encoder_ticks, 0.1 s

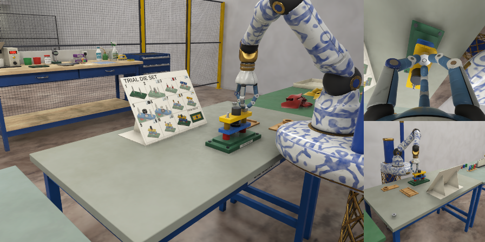R joints -65 42 -82 125 49 60 148, 415 4 155, -1 -1 -100, -98 22 0, 21, tips 0 -18 146, 16 9 147, -17 9 147. Torso joints 591. Base. Camera -200 1027 442, 66 -69 -30, -72 -70 1
1311,2527,1118,3465,2610,2730,3732,21,0,-18,146,16,9,147,-17,9,147,591,0,0,2048

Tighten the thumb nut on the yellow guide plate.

1317,2505,1126,3458,2586,2727,3673,23,0,-22,148,16,9,147,-15,9,146,591,0,0,2048
